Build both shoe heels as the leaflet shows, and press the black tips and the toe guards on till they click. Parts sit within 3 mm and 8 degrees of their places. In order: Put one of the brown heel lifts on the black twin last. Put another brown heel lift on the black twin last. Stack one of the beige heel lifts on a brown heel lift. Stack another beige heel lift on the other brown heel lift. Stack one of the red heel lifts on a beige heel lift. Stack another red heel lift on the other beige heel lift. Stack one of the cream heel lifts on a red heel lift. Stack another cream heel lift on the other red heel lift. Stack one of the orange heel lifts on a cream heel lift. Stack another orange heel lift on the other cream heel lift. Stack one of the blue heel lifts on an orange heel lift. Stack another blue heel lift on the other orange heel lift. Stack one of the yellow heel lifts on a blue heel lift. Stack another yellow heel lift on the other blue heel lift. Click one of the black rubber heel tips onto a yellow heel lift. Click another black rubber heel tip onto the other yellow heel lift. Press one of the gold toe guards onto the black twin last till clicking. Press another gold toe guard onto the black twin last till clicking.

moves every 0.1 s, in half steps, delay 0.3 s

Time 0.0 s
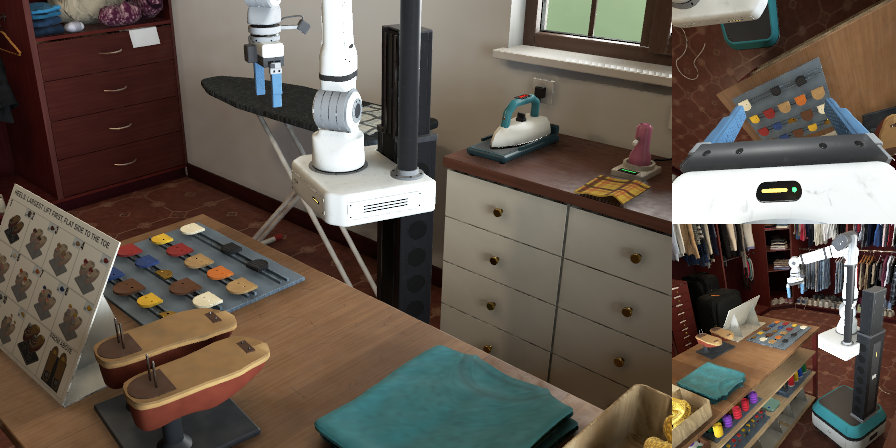C524 R456605657500600499537499407110e494533741

hold
B500500501
B500500505
B500500511
B500500520
B500500528
R502500500 B500500536
B500500544
B501500550
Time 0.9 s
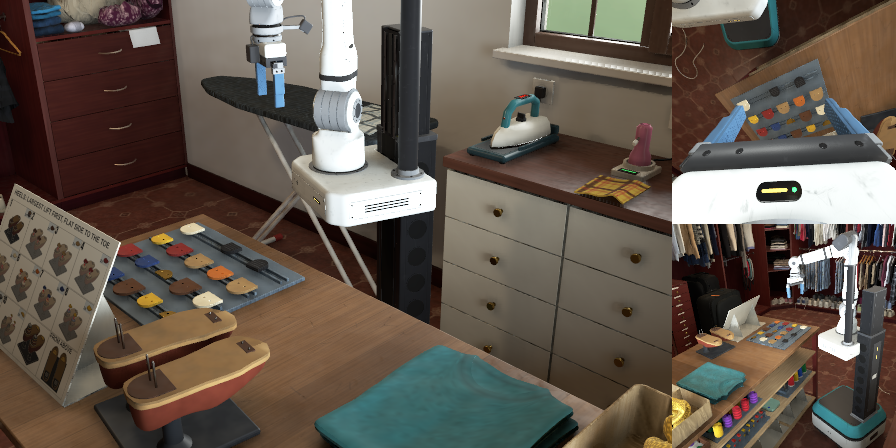C524 R458605657500600499539499408110e494533741

R500500500 B501500557
R500500498 B501500566
B501500571
B500500578
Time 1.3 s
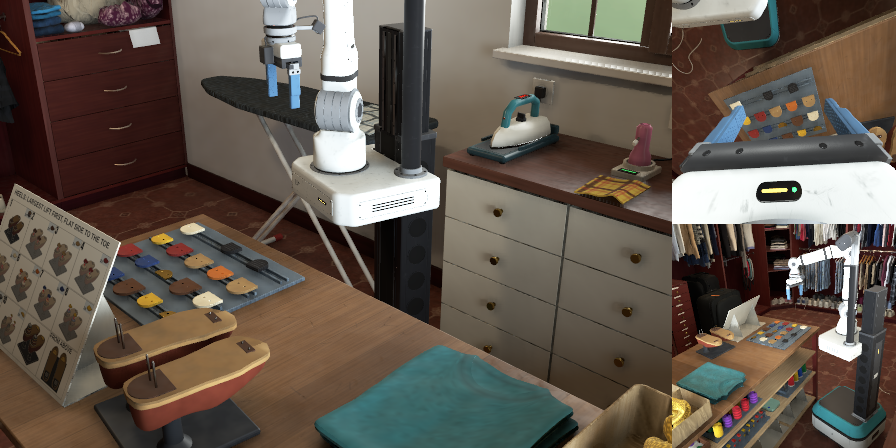C524 R466604653500600499547499412110e495533740

B501500586
B500500591
R502500502 B501501598
R502500500 B501501603
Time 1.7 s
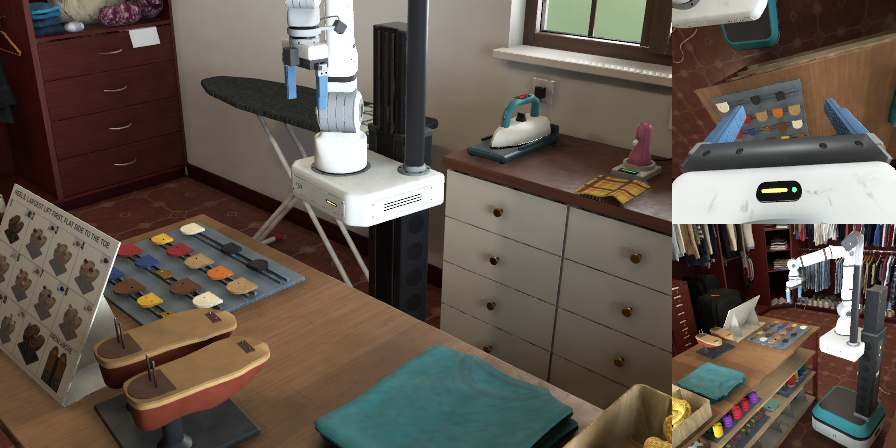C524 R480605648501600499559499419110e496533738

B501501607
B499500613
B501502617
R502502494500498500500 B501502620
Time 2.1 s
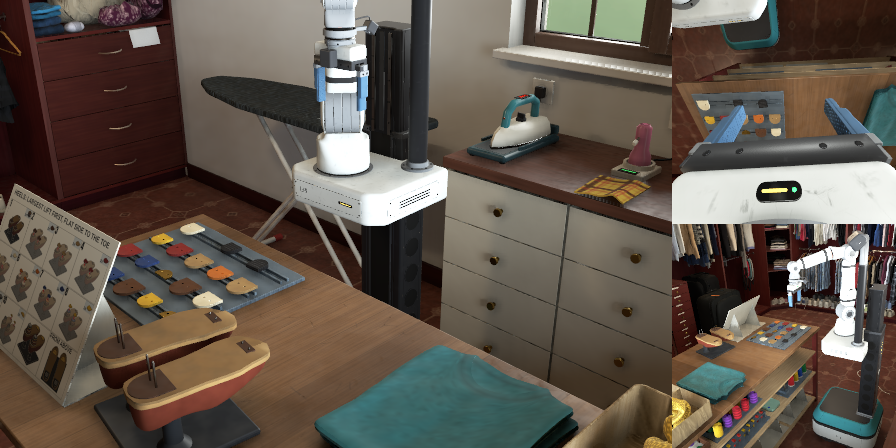C524 R499605644501600500573499432110e497533736

R502502498 B500500620
B501502624
B503504627
B499500624
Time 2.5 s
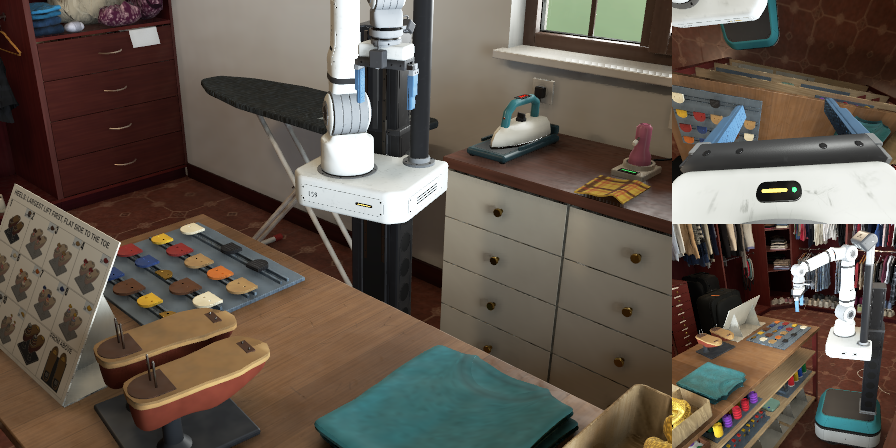C524 R523605645501600500587499451110e500533734

B495497623
B499504615
B501506613
B500500606
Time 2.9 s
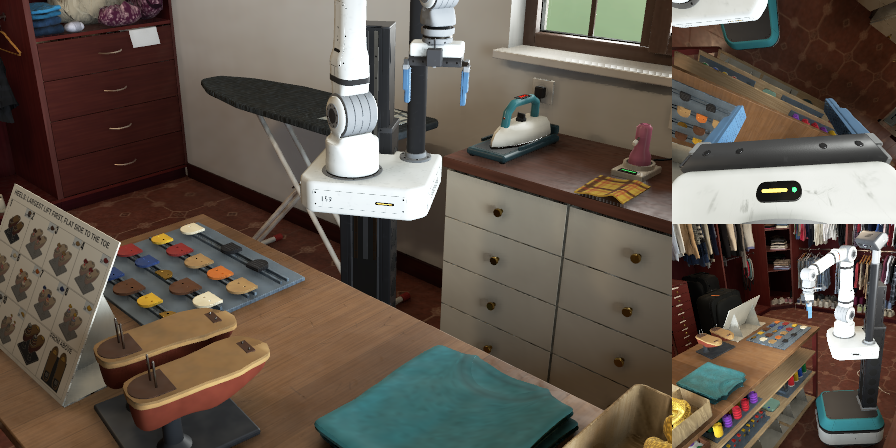C524 R549605653501600500597499478110e503533732

B501501613
B504505611
B498499602
B497498603
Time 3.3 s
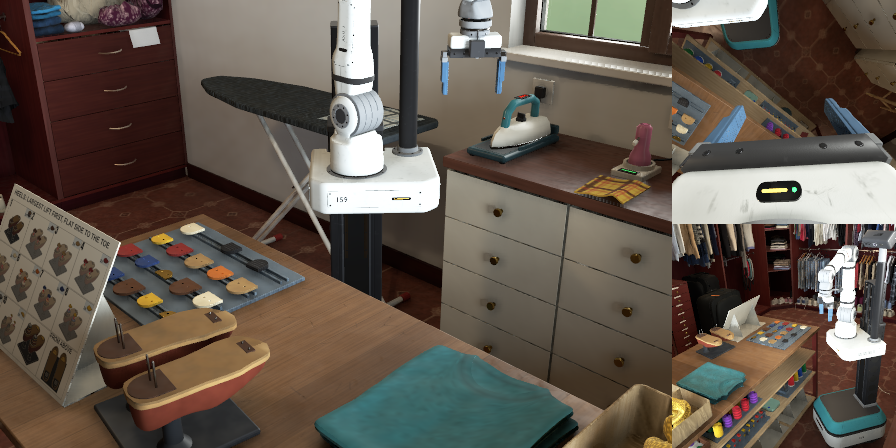C524 R571604670502600499600498504110e506533732

R486490509 B500503600
B499502599
B497497594
B501501596
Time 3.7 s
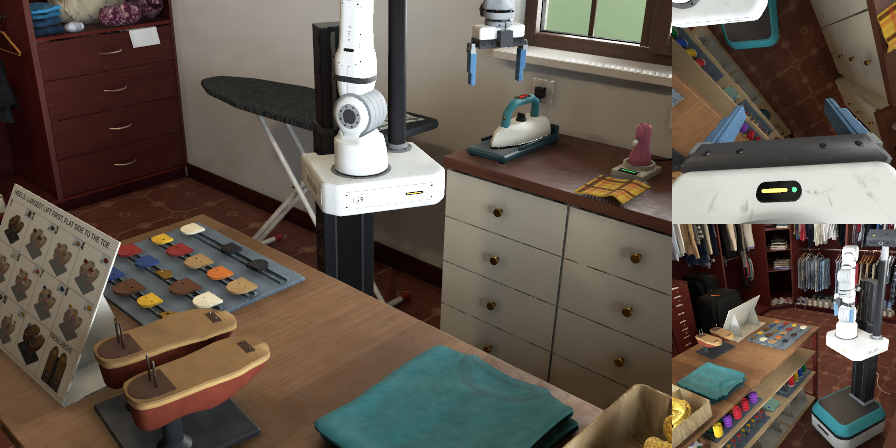C524 R590603688502600500596498530110e511533732

B502502592
B499497581
B499497581
R494496500 B500500579
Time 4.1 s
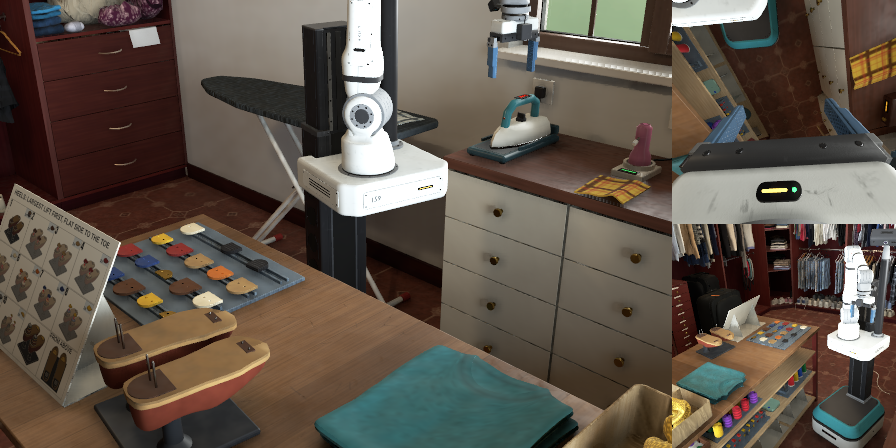C524 R604604708501600500587499550110e515533734

B498498576
B497496572
B501499566
B501499561
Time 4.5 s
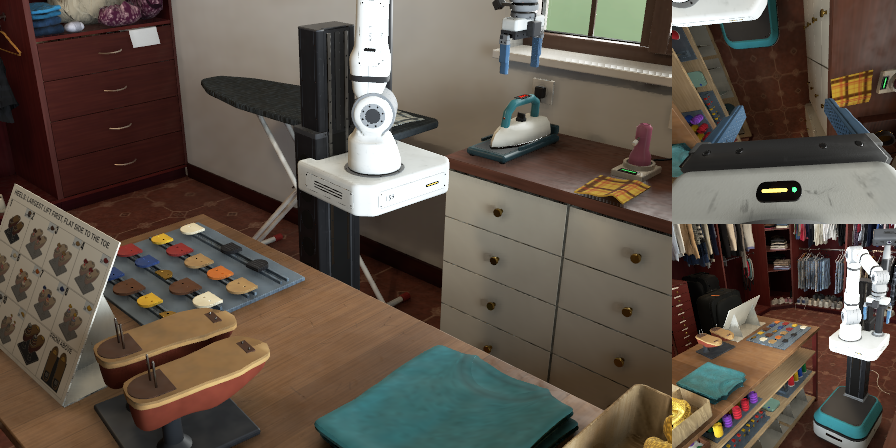C524 R610605724500600501577500564110e518533735

R506504500500502502500 B499496553
R486494499 B500498548
B500499542
B499497534
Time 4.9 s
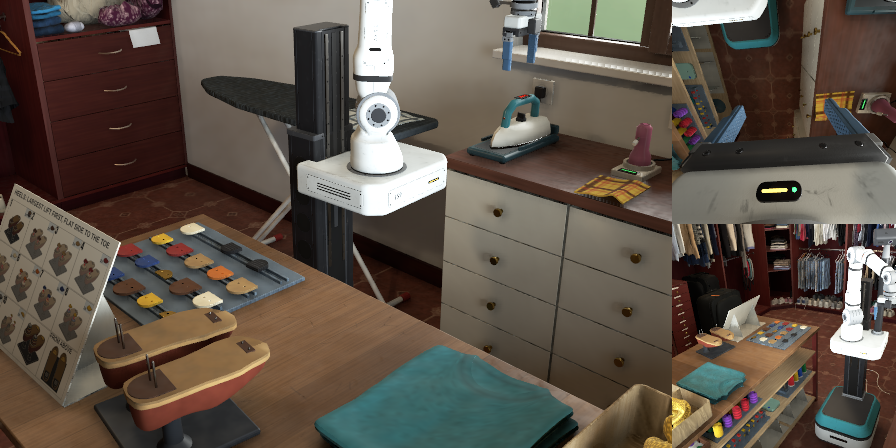C524 R611605738500600501568499574110e519533736

R494496498 B500497528
B500498521
R506502500 B501498515
R498500498 B505498510
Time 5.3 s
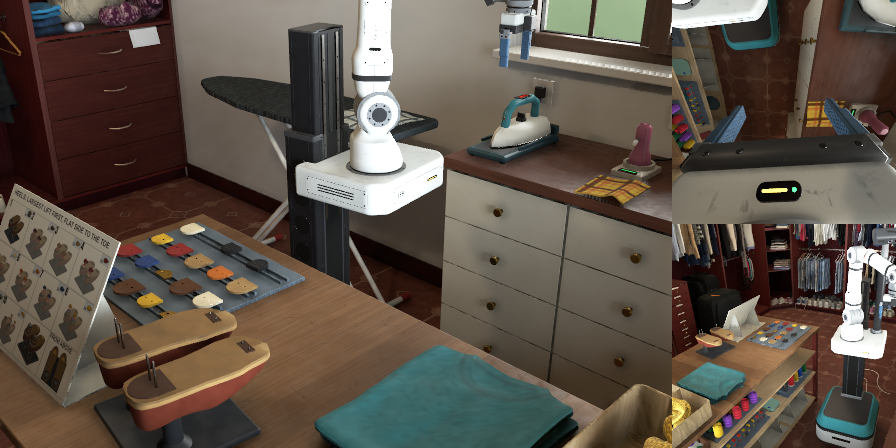C524 R610605746500600501563499578110e520533737

B513498507
B521498507
B528498507
B535498507
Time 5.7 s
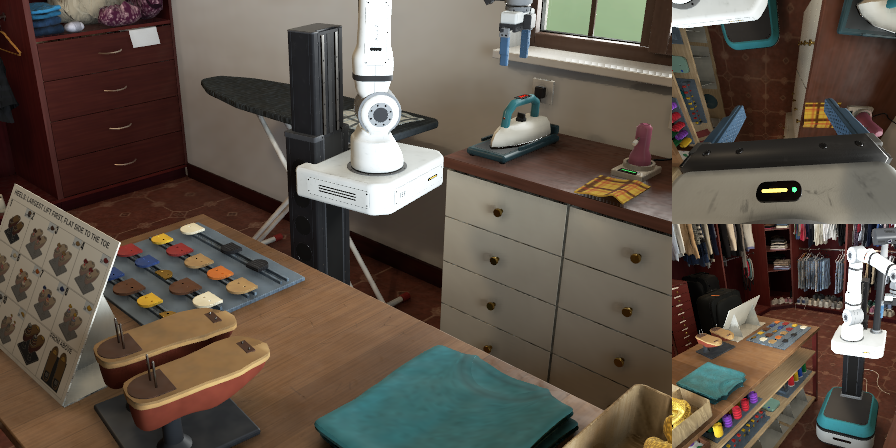C524 R612604747501600501561499579110e520533737

B542499507
B547499508
B551499508
B554500508
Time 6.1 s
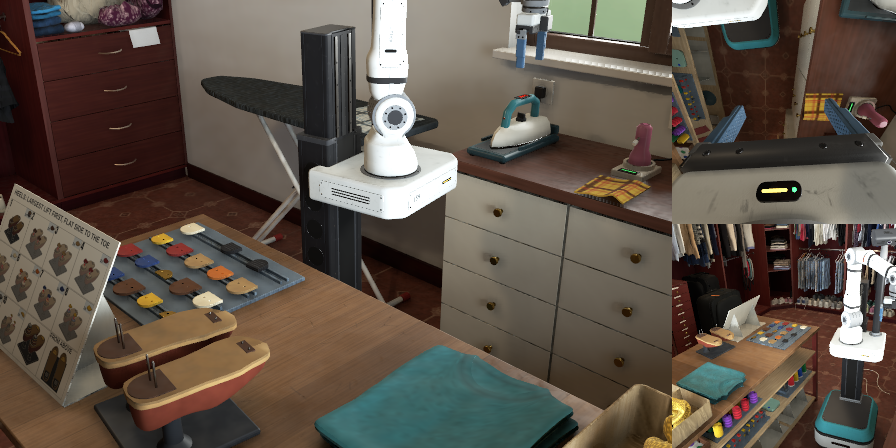C524 R622604739501600501561499579110e529533730

B555500508
B554500508
B553501508
B550501508
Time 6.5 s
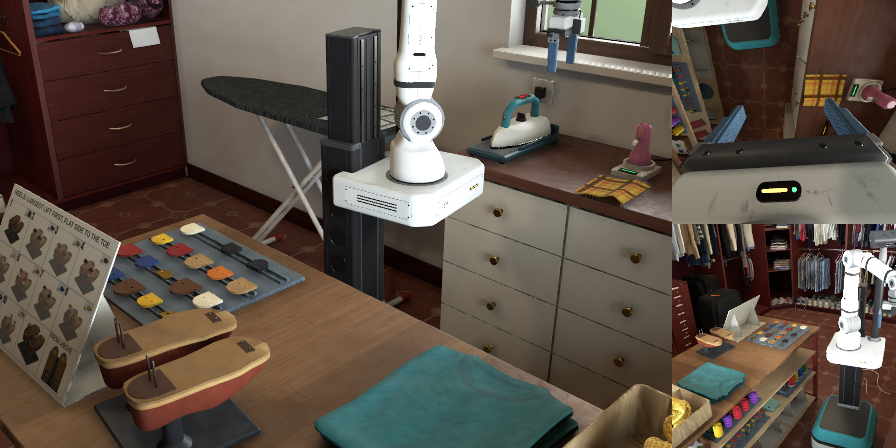C524 R639605725500600501561499579110e546533718

B546501508
B540501508
B533502508
B526502508
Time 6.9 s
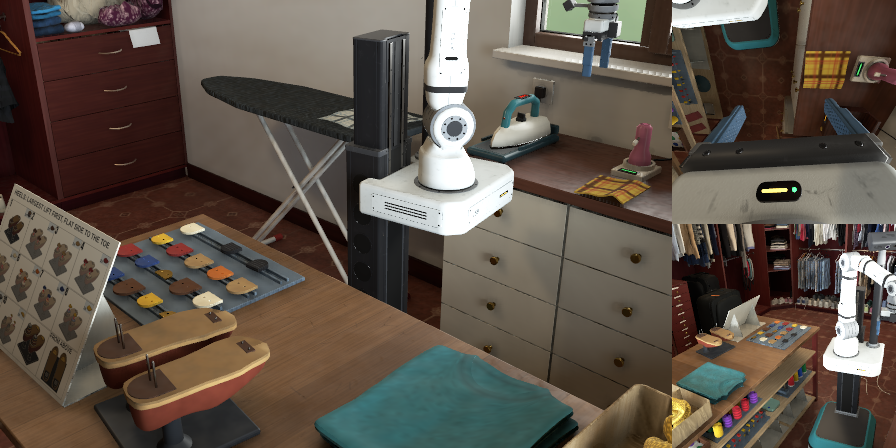C524 R656605712500600501561499579110e563533704

B518502508
B509502507
B503502503
B502502497
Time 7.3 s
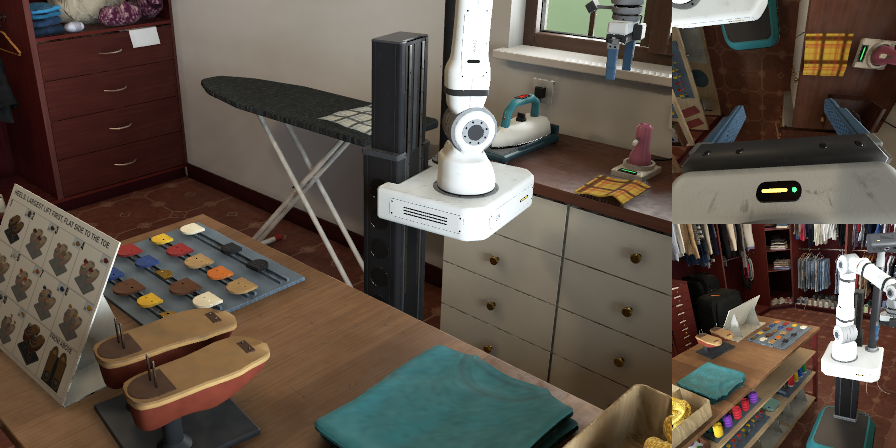C524 R666605705500600501561499579110e574533696

B503502490
B504502480
B505502467
B506502456
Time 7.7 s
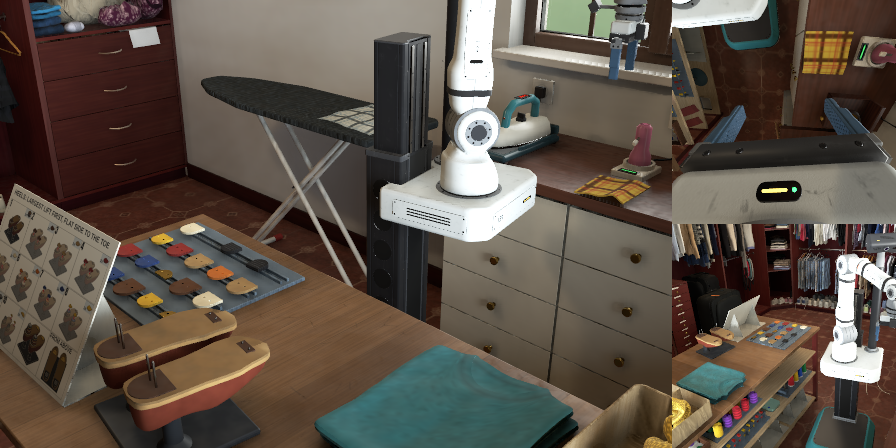C524 R667605704500600501561499580110e577533694

R502500498 B507502446
R500500498 B509502438
R500500498 B511501429
B512501422
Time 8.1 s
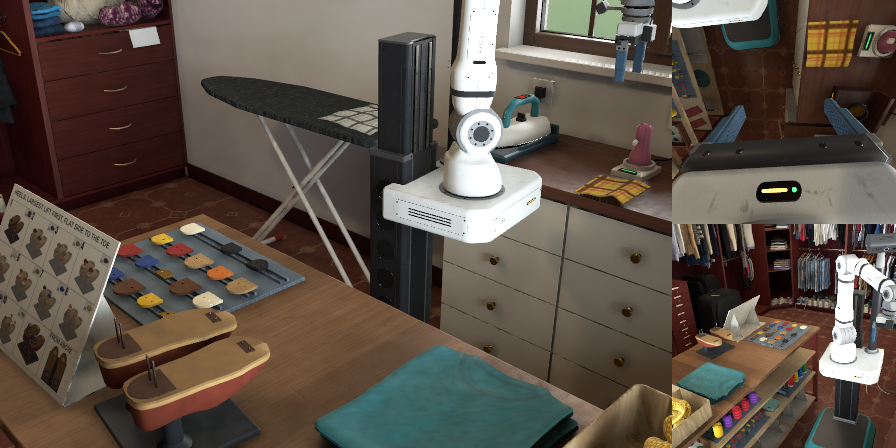C524 R670605697500600501565499576110e578533692

B513501413
B515500405
R500500496 B516500397
B515501390
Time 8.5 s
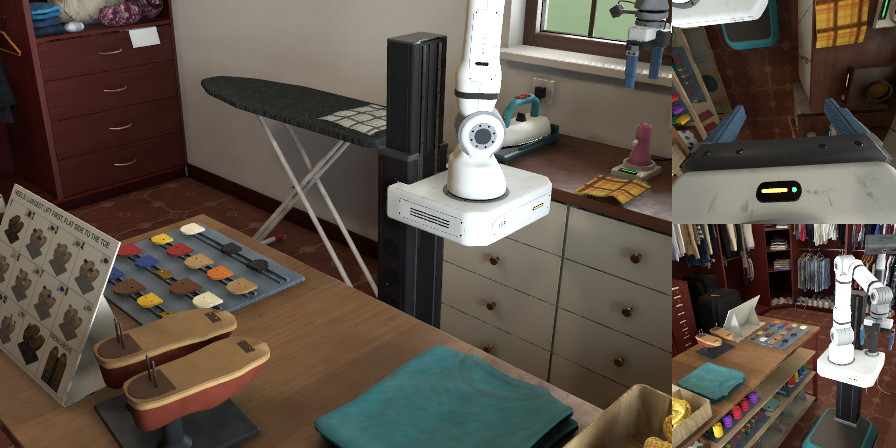C524 R671605681500600501574499567110e580533688

B517499384
R498500500500502500500 B520496381
R497500488 B518499378
B517500376
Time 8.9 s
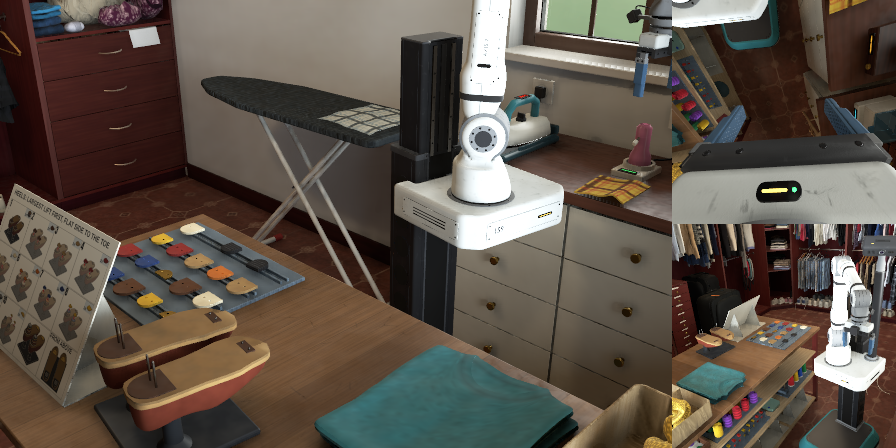C524 R670605658501600500585499552110e582533682

B521494383
B523493384
B520498387
B522494386
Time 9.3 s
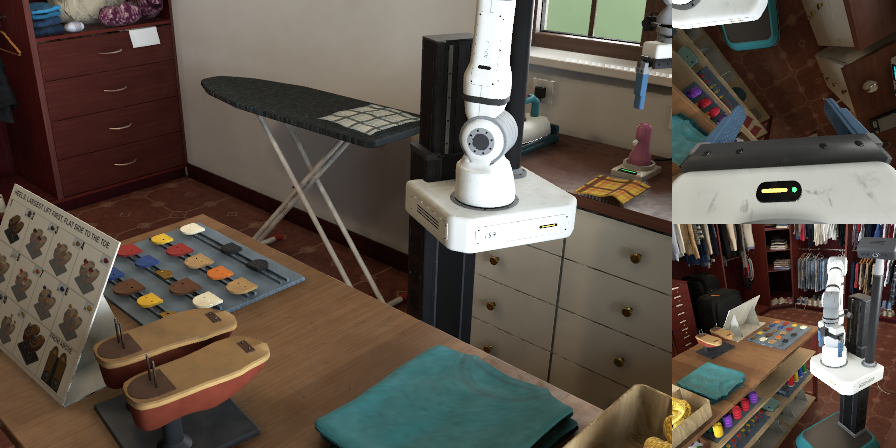C524 R661604627500600500596500527110e582533673

B524490392
B518496395
B518493394
B523486413
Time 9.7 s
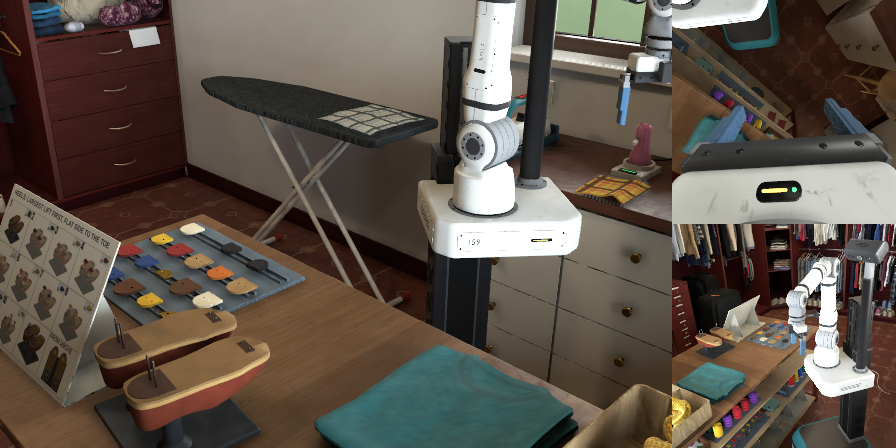C524 R642605596501600500600499500110e579533663

B521491424
R514500507 B518495425
R521500509 B519489431
B517489430
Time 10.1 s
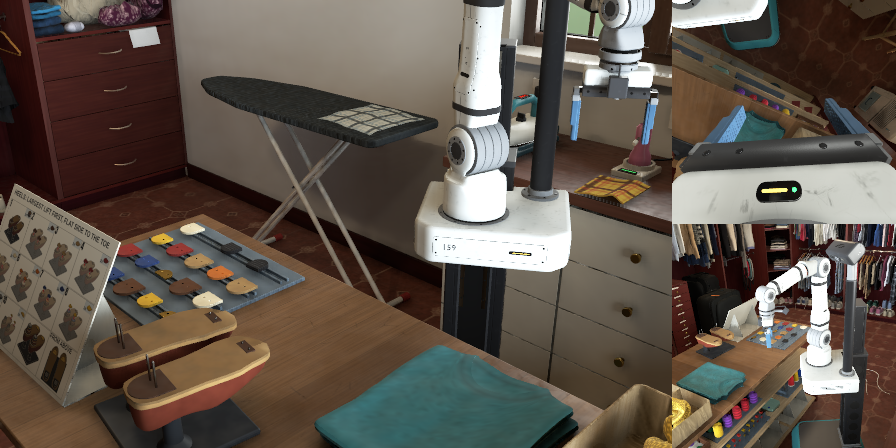C524 R612605572502600501596498471110e574533655

B513492426
B513488429
B513485438
B509488443
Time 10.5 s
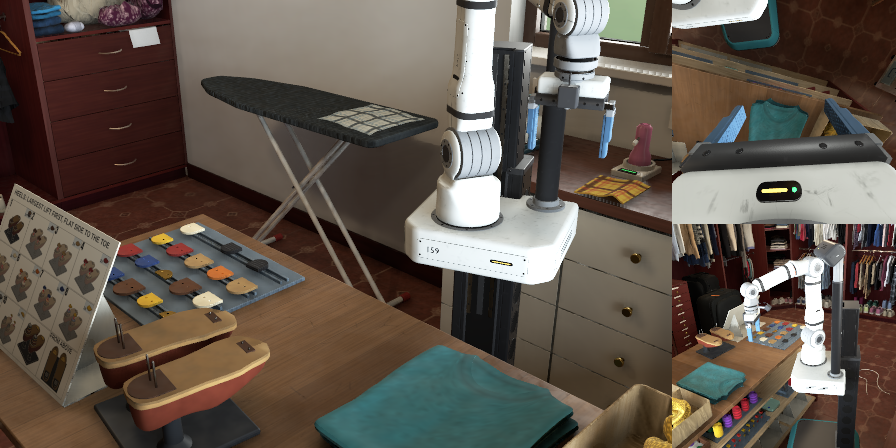C524 R592605559501600500587499451110e570533648

B508487443
B508484452
R486500501 B505485456
B504486457
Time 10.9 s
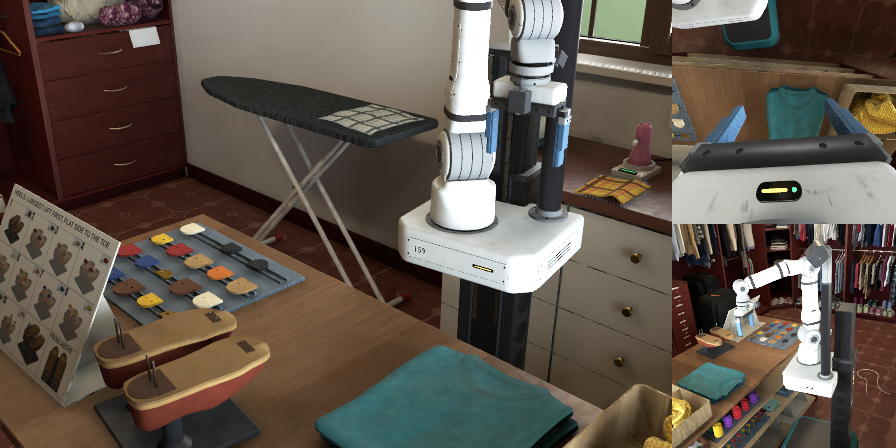C524 R573605552501600500577499437110e565533643

B504484465
R490500501500498500500 B502484471
B501484475
B501483482
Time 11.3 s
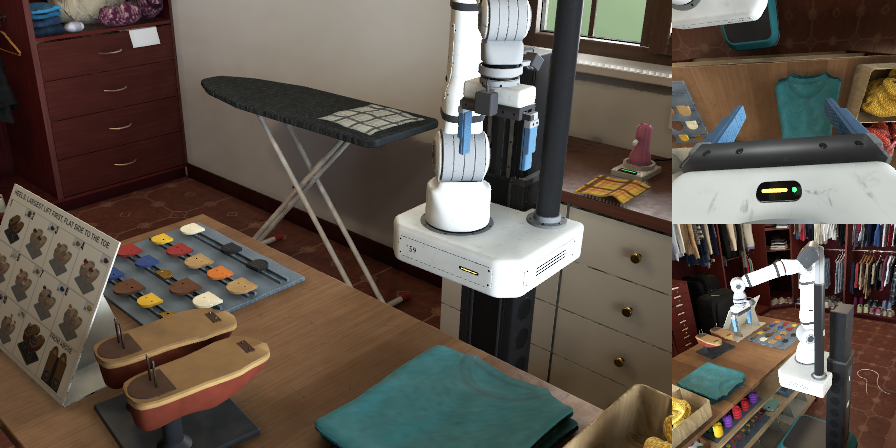C524 R559605550501600500570499429110e560533641

R498500500
hold
hold
hold
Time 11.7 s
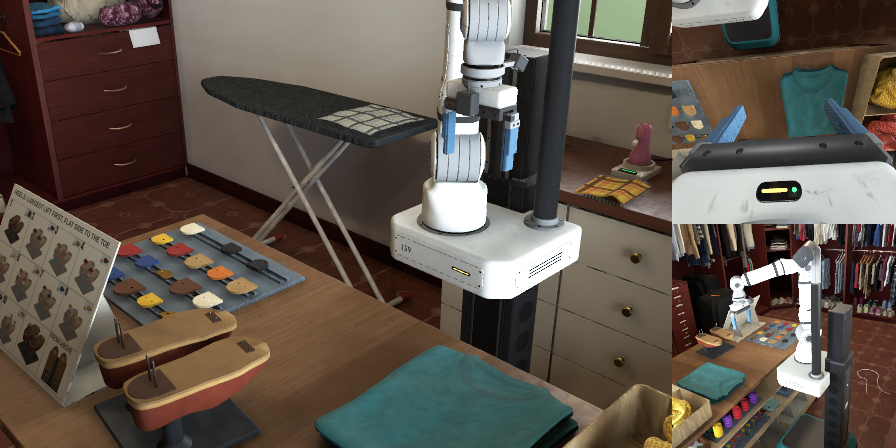C524 R552605550501600500568499426110e559533641

R498500498
hold
hold
hold
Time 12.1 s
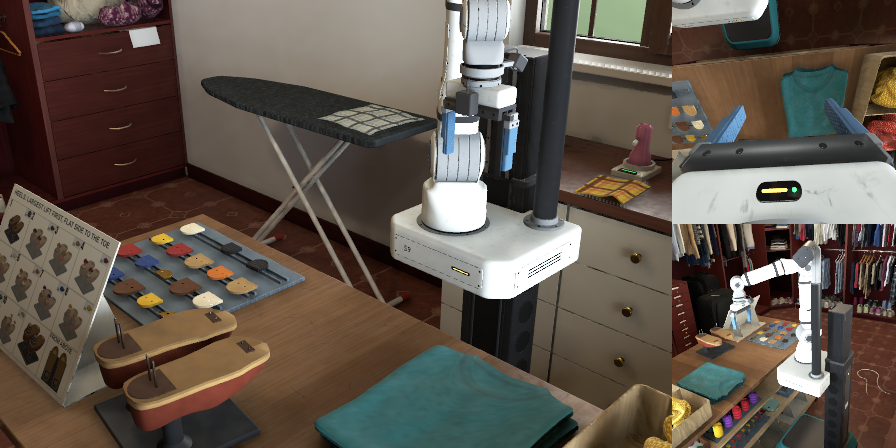C524 R553605550501600500567499426110e559533641

hold
hold
R496500502500500500463 B500500500
R480500509
R457504521500502500500
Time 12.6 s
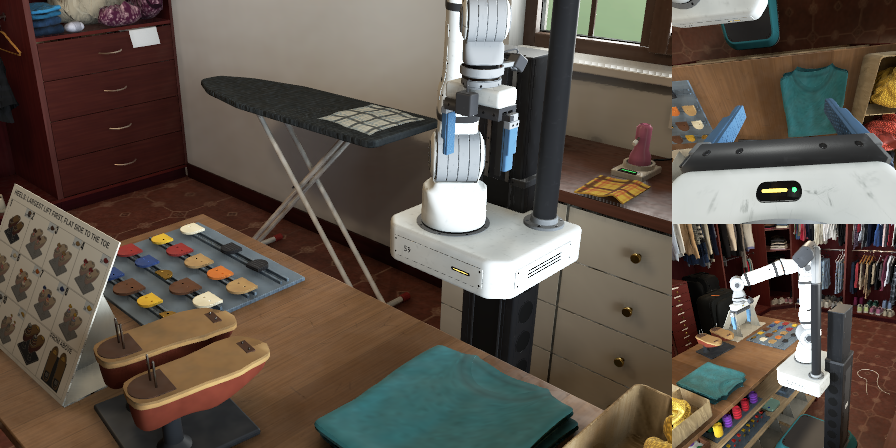C524 R553605549501600500567499426110e559533641

R426512534502518500500
R404520544504532498500
R393528548504536496500
R391536548500532496500
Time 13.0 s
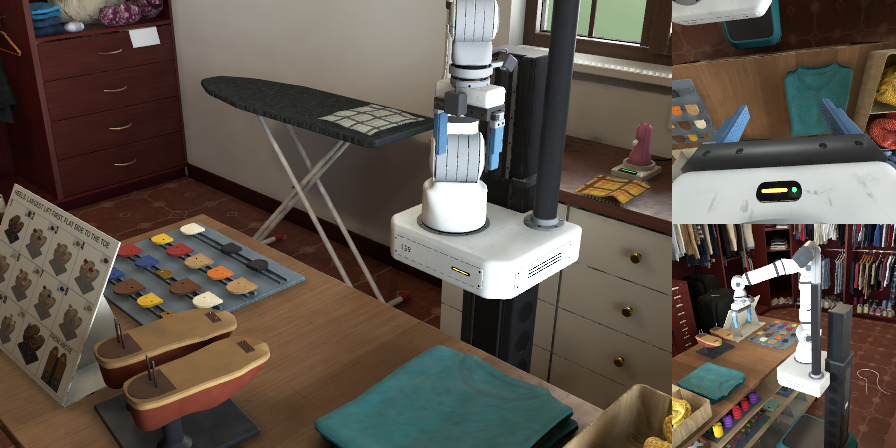C524 R547605552501600500566499425095e559533642

R391542548498526494500
R393546548496520494500
R393550546494514494500
R395554546492510496500
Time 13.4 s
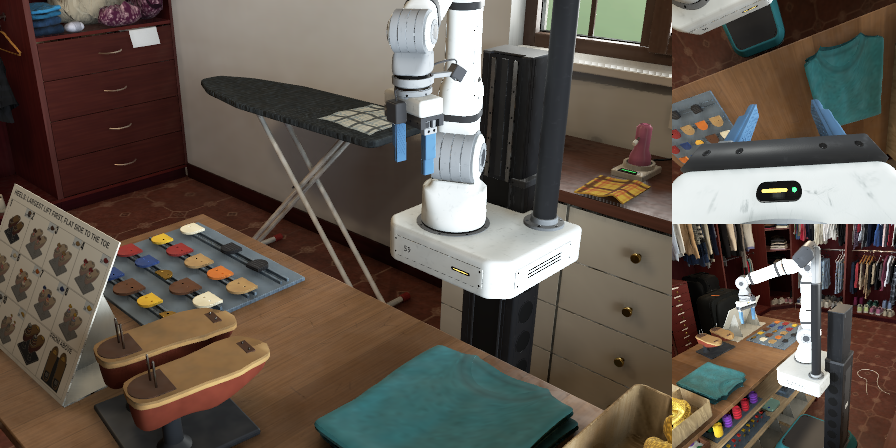C524 R525612562504600500547498412073e560533644

R394556544490506499500
R396560544488504501500
R396562544488500503500
R396562542488498505500
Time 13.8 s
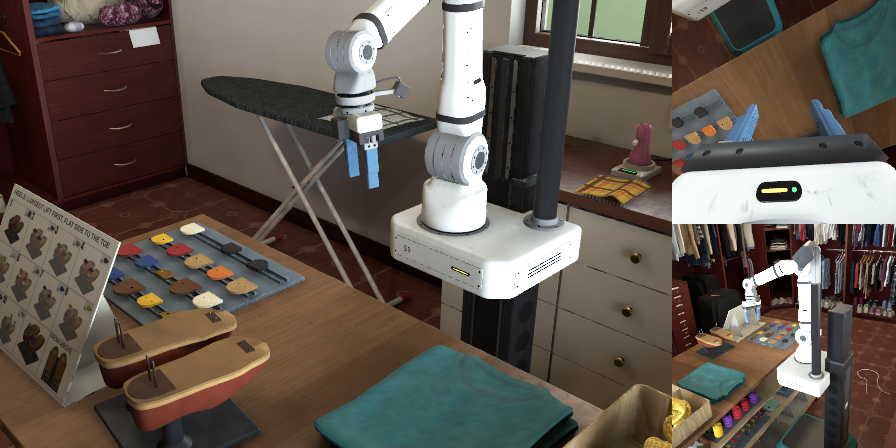C524 R503622571509599494537491408073e558533639

R396564542488494507500
R396566542486492509500
R396566542489490513500
R396566542491490515500
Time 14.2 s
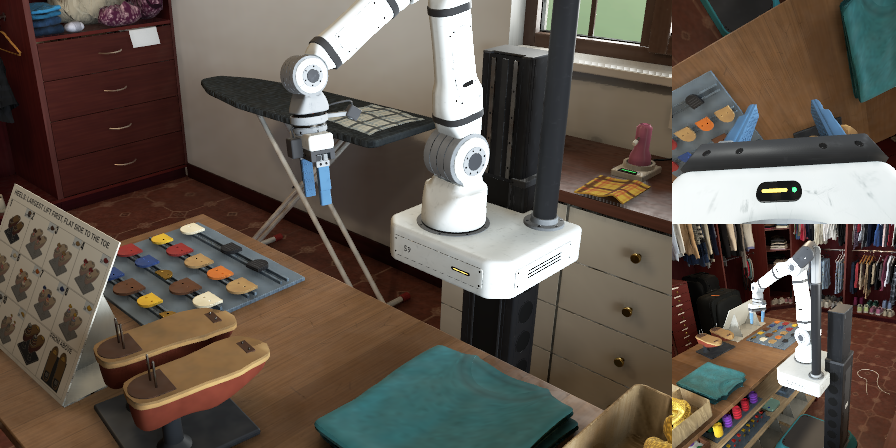C524 R482635580508599485538483409073e548533633

R398568540493488516500
R398570542493488516500
R396572542495488518500
R398572542497486520500
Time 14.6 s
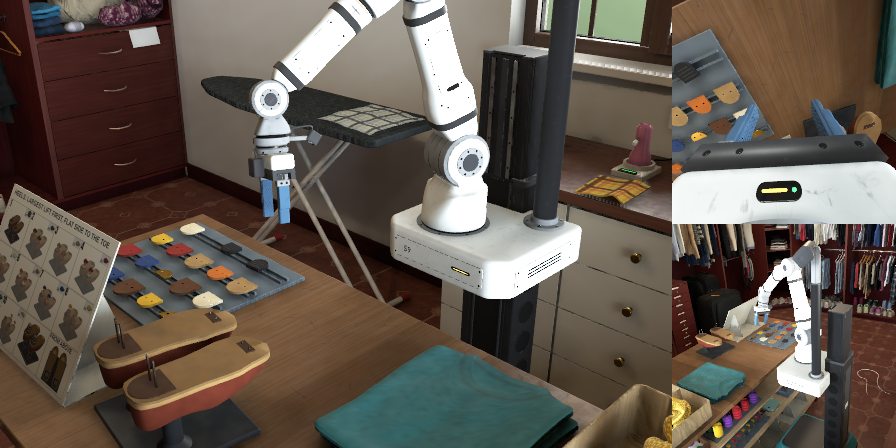C524 R461648589501597478545479413073e532537629

R398572540499486520500
R400574542501488520500
R400576542503488520500
R402574542503488520500
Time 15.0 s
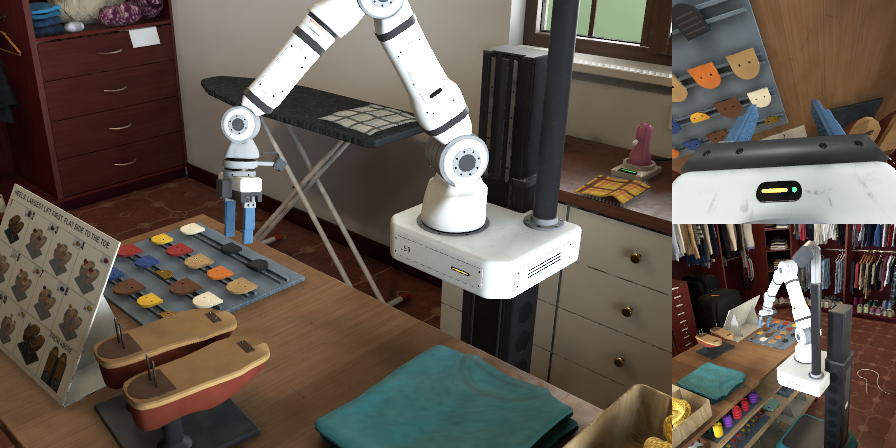C524 R440663597492596474556483419073e514544629

R408572539505490518500
R418566535505492516500
R437552524505494514500
R459534516505494510500
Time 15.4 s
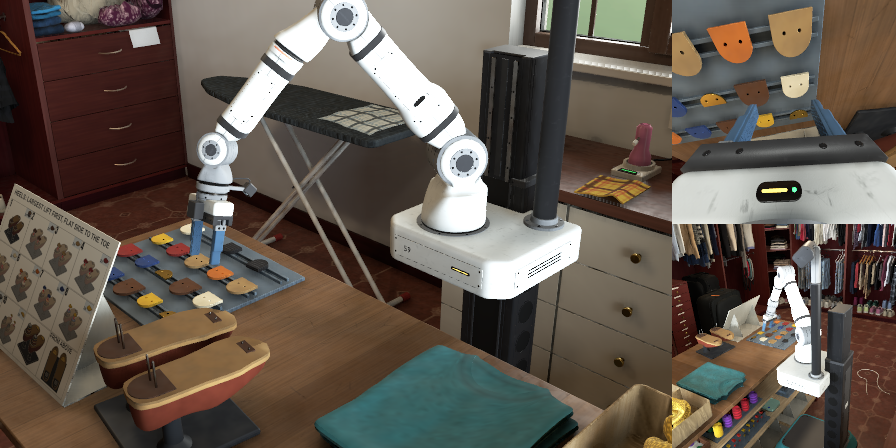C524 R419678606482595475564492424073e497555630

R478516507
hold
R500500500500500502500
hold
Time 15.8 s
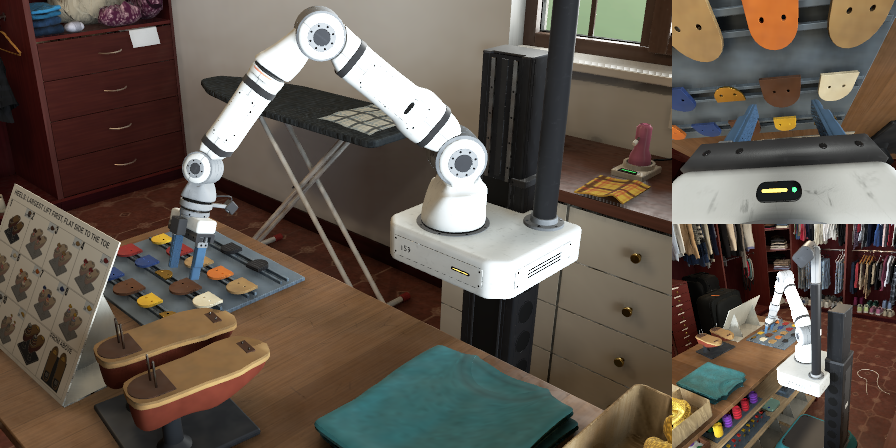C524 R408687611476594477568499426073e486565632

R500500500
R500502498
R500512498
R500524498500502500500
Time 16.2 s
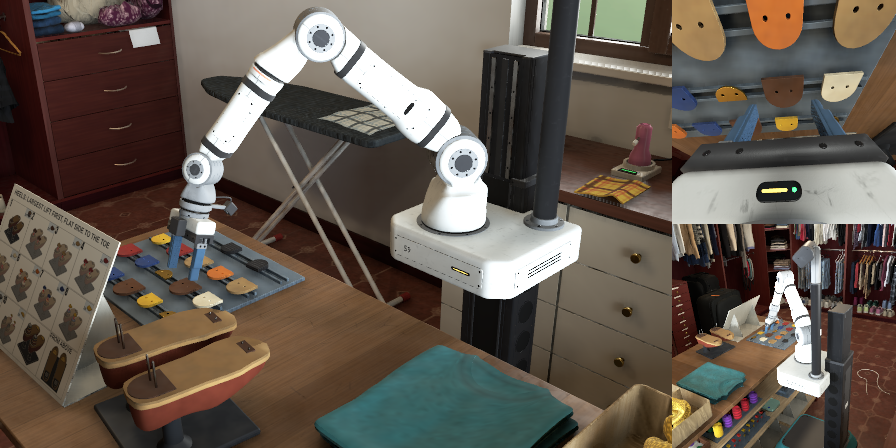C524 R408687611475594477568500426073e485565632

R498532498
R500530498
R500522498
R500514500
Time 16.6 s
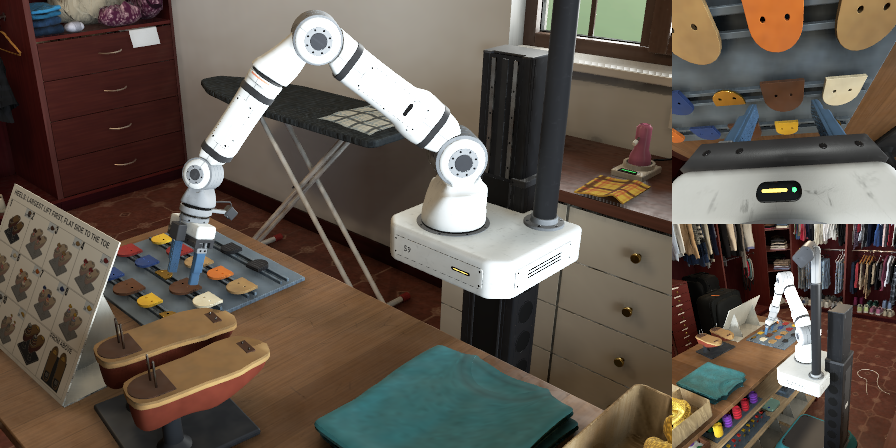C524 R407691611475594477567500426073e484567632

hold
hold
hold
R500500500500500500460
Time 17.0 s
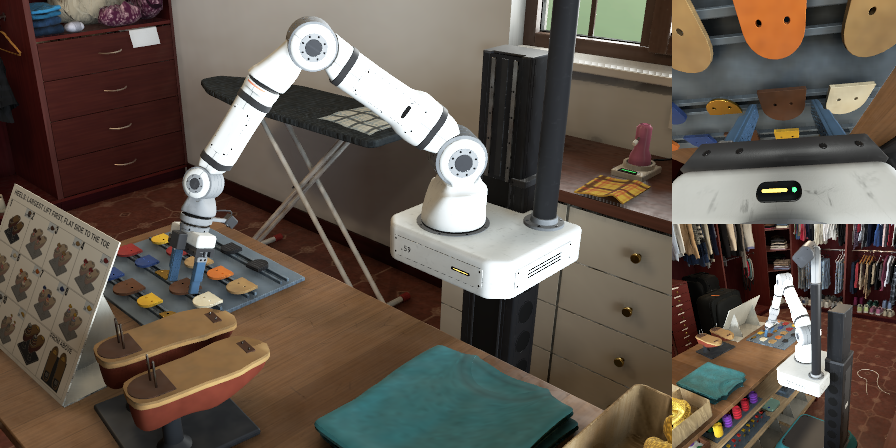C524 R407695611475594477567500426073e482570631

R500500500500500500460
R500500500500500500460
R500500500500500500460
R500500500500500500460
R500500500500500500490
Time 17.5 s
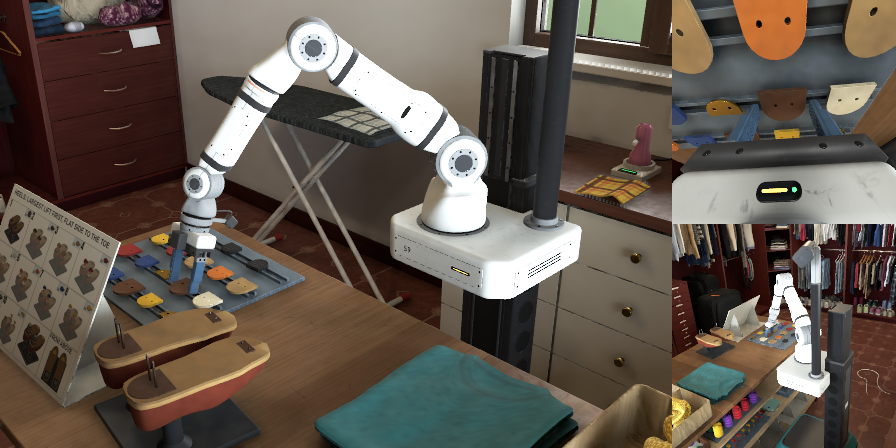C524 R407695611475594477567500426064e482570631

R502488498500500500490
R506464496500500500490
R515434481498498502500
R532412458496494506500
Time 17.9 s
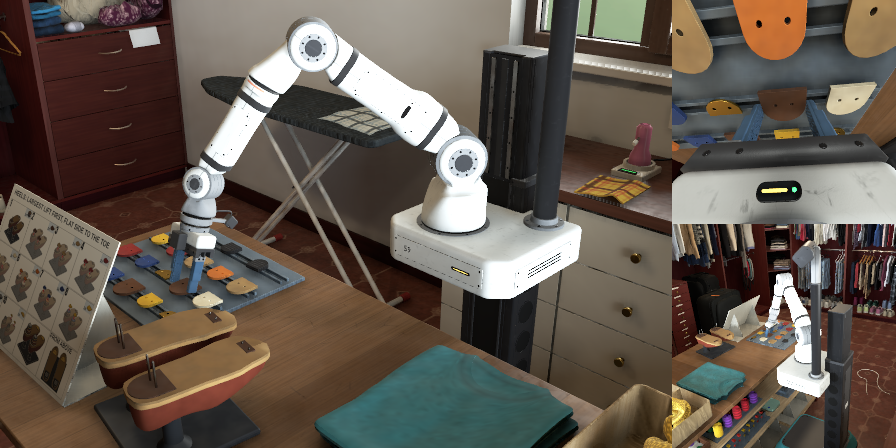C524 R407695611475594477567500426059e482570631

R548406435496492504500
R559414416496492496500
R563426404495490490500
R560438396497490486500
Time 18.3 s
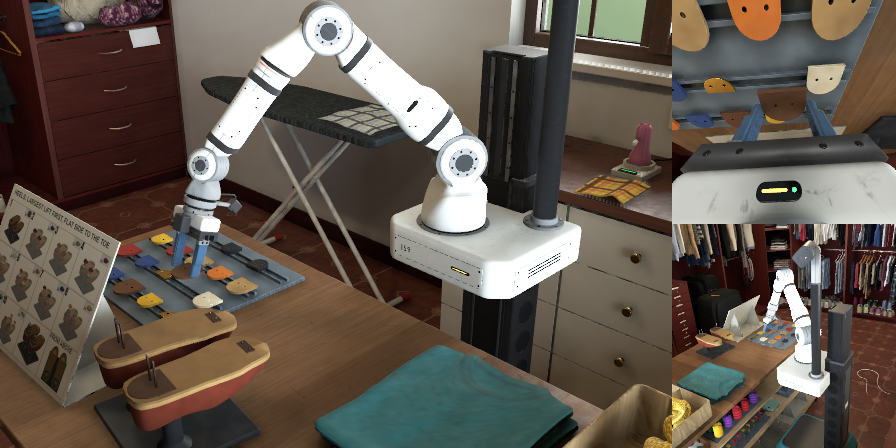C524 R412681605473593475569501427059e489562630

R556446389499492486500
R547452383501492484500
R533458378503494486500
R521464375505496488500
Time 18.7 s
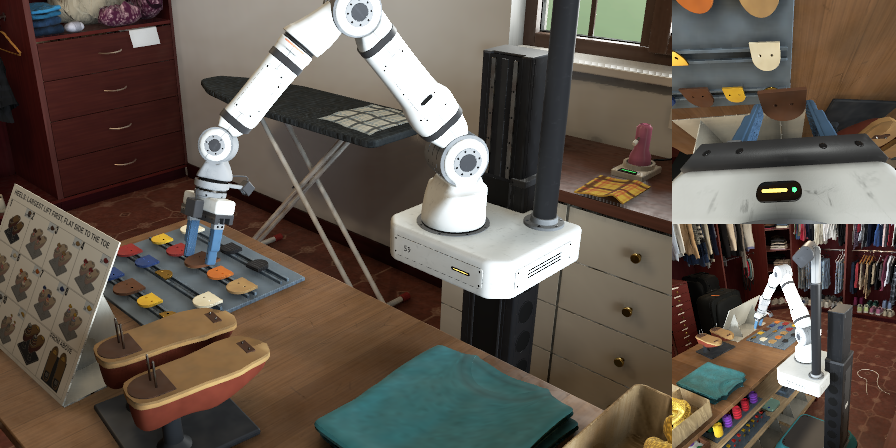C524 R424666585481594472573495432059e502552624

R505468374508498492500
R489472372508502494500
R471476375508506498500
R457480376508510502500
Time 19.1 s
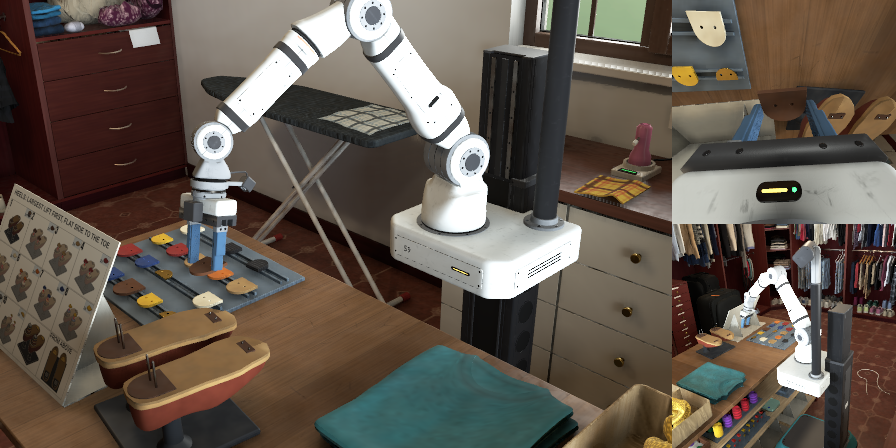C524 R431658559490596474575490434059e506552613

R443482381504514508500
R429486386501518512500
R422488394497518516500
R416490403495518518500
